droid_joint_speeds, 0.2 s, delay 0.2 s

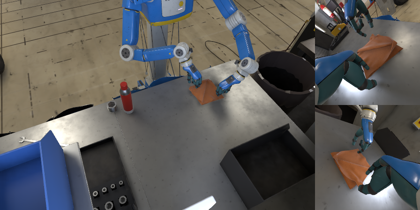R joints 23 25 -34 112 17 -80 29, 530 -61 61, 0 0 -100, 95 32 0, 24, tips 15 19 125, 15 74 125, 7 44 74. L joints 52 25 -43 52 85 -72 -72, 633 83 18, 0 4 -100, 2 100 4, 24, tips 15 -19 124, 15 -74 125, 7 -43 74. Torso joints 721. Base. Camera 1188 -585 999, -53 24 -82, 41 91 -1

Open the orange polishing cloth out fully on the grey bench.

[0.00, 0.00, 0.00, 0.00, 0.00, 0.00, 0.00, 0.75, 0.000, 0.000, 0.000, 0.000, 0.000, 0.000, 0.000, 0.000, 0.000, 0.00, -0.07, -0.03, 0.08, -0.07, 0.05, 0.14, 0.75, 0.000, 0.000, 0.000, 0.000, 0.000, 0.000, 0.000, 0.000, 0.000, 0.000, 0.000, 0.000, 0.00]
